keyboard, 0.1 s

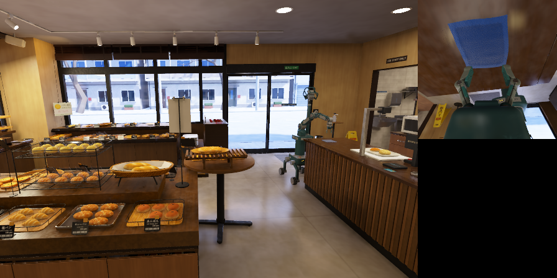R 1824 611 3388, 0 100 -1, -100 1 8, 52. Base. Camera 1606, 0 20 98, 100 2 0

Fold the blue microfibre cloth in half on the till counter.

> d15 f14 w1 q1 x18
